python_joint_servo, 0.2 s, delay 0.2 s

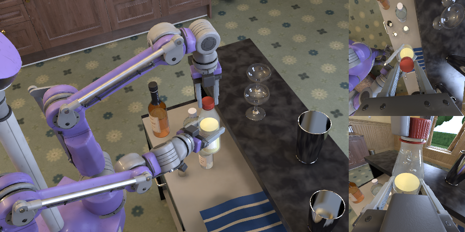R joints -59 12 115 42 25 -51, 262 434 379, 19 92 -34, 98 -20 0, 67. L joints 45 -6 64 5 85 -99, 259 423 498, 1 0 -100, 81 59 1, 37. Torso joints 303. Camera 623 -348 1357, -37 58 -73, 89 44 -10
right.servo_j([-1.028, 0.209, 2.014, 0.727, 0.435, -0.898])
right.gripper.move(0.067)
left.servo_j([0.788, -0.110, 1.119, 0.088, 1.482, -1.732])
left.gripper.move(0.037)
torso.move(0.303)

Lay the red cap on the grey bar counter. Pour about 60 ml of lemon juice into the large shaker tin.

right.servo_j([-1.028, 0.209, 2.014, 0.725, 0.434, -0.894])
right.gripper.move(0.057)
left.servo_j([0.784, -0.106, 1.115, 0.082, 1.489, -0.884])
left.gripper.move(0.000)
